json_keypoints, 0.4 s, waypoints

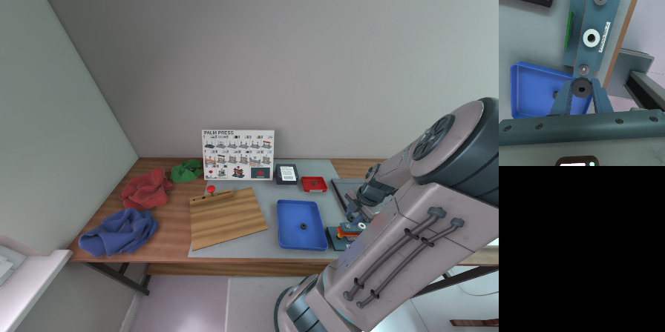R 347 -241 979, 0 0 -100, -96 -28 0, 27. Base. Head 0 42. Camera 7 149 1554, 74 0 -67, 0 -100 0
{"arm": {"points": [346.4, -241.3, 1099.3, 369.5, -234.1, 979.4, 324.0, -247.4, 979.2]}, "base": [0.0, 0.0, 0.000], "head": [0.002, 0.734]}

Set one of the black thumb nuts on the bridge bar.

{"arm": {"points": [346.3, -246.8, 1099.3, 356.3, -243.9, 979.4, 337.2, -249.6, 979.3]}, "base": [0.0, -0.1, 0.000]}
